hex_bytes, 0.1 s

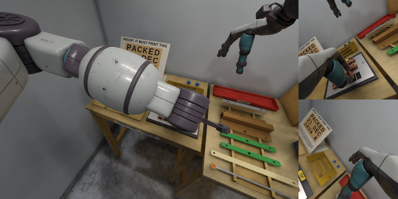R 343 236 459, 0 100 0, -5 0 100, 119, tips 21 -14 152, 30 130 154, 6 130 154. L 142 420 293, 0 100 9, -31 9 -95, 5, tips 22 -40 153, 24 -75 155, 9 -56 79. Base. Head -3 46. Camera 490, 0 72 70, 100 0 0

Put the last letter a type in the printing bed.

8008008008008008000008008008008008008008008008007FA805828800800800FFF800800800800800800800800800800800800800800
